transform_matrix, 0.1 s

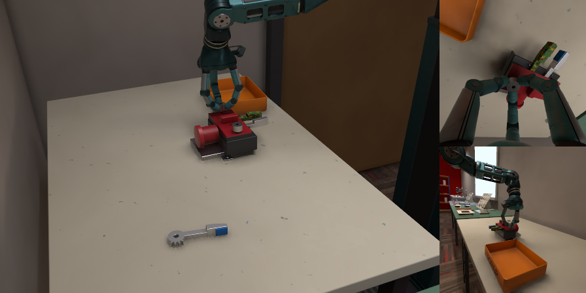R 511 -123 88, -1 18 -98, 0 98 18, 17, tips 0 -17 151, 15 9 151, -15 8 151. Base. Camera 782 850 535, -23 -84 -49, -96 28 -3
matrix: -1.000 -0.003 -0.011 0.511 -0.005 0.984 0.179 -0.123 0.010 0.179 -0.984 0.088; gripper: 0.017; thumb: 0.000 -0.017 0.151; index: 0.015 0.009 0.151; middle: -0.015 0.008 0.151
base: 0.000 0.000 0.000

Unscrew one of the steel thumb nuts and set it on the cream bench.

matrix: -0.895 -0.440 -0.076 0.510 -0.447 0.881 0.159 -0.122 -0.003 0.176 -0.984 0.090; gripper: 0.015; thumb: 0.000 0.010 0.135; index: -0.018 -0.010 0.124; middle: 0.015 -0.009 0.127
